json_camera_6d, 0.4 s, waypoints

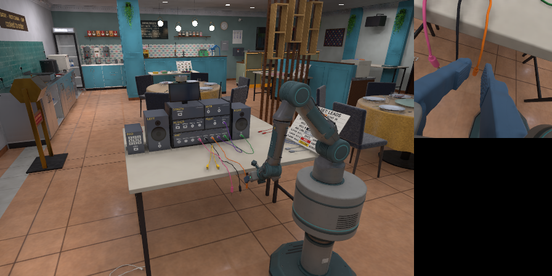R 254 240 1450, -25 34 91, 94 -12 31, 22. Base. Camera 1511, -1 -93 -36
{"arm": {"position": [0.254, 0.240, 1.450], "rotation": [-0.217, -0.932, 0.291, 0.943, -0.123, 0.309], "gripper": 0.022}, "base": [0.000, 0.000, 0.000]}

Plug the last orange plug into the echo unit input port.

{"arm": {"position": [0.243, 0.273, 1.494], "rotation": [-0.221, -0.929, 0.298, 0.943, -0.125, 0.309], "gripper": 0.022}, "base": [0.000, 0.000, 0.000]}
